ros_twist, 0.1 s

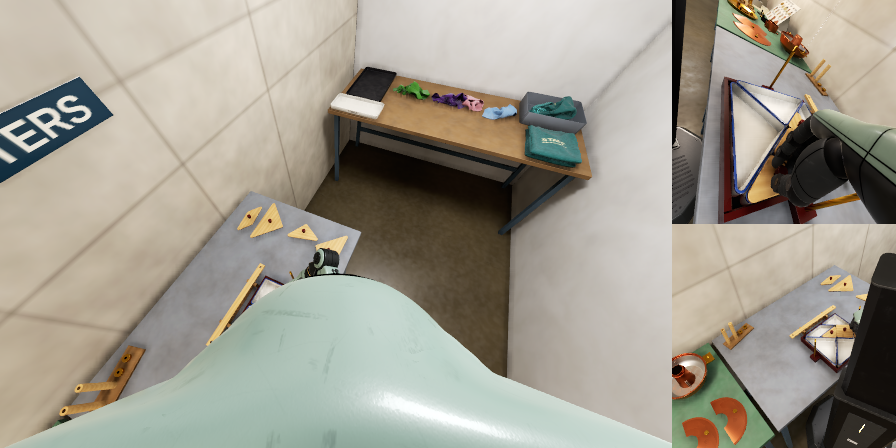R 321 132 891, -1 1 -100, -45 89 2, 7, tips 20 42 148, 31 68 150, 7 68 149, -13 51 67. Base. Camera 99 -1 1808, 54 -1 -84, -1 -100 0

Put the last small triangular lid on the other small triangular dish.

twist: {linear: {x: 0.000, y: 0.000, z: 0.000}, angular: {x: 0.00, y: 0.00, z: 0.00}}
gripper: {position: 0.000}
thumb: {thumb_x: -0.014, thumb_y: -0.044, thumb_z: 0.023}
index: {index_x: -0.003, index_y: 0.024, index_z: 0.015}
middle: {middle_x: -0.004, middle_y: 0.025, middle_z: 0.009}
ring: {ring_x: 0.000, ring_y: 0.000, ring_z: 0.000}
cmd_vel: {linear: {x: 0.000, y: 0.000}, angular: {z: 0.00}}
